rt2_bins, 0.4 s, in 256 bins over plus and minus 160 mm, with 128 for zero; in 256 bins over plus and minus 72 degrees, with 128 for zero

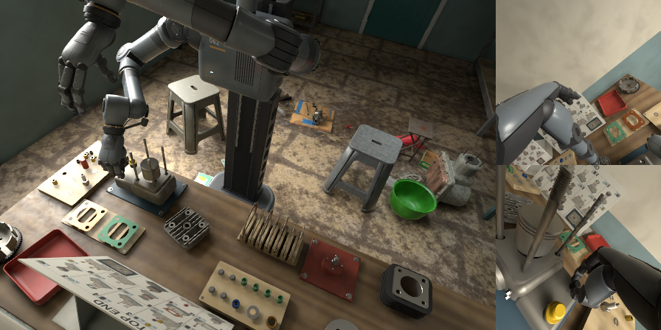R 502 -212 58, 1 0 -100, 94 34 1, 2, tips 15 32 123, 24 57 124, 6 45 64, -14 43 56. L 578 -112 455, 0 0 -100, -100 0 0, 96, tips 17 13 122, 29 -106 123, 6 -107 125, -18 -107 121. Base. Camera 946 400 832, -65 -24 -72, -43 90 9

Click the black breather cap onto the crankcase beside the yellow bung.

0 128 128 133 128 128 128 255 129 123 130 128 133 131 128 129 127 128 128 128 128 128 128 128 128 128 0 128 128 128 128 128 128 128 128 128 128 128 128 128 128 128
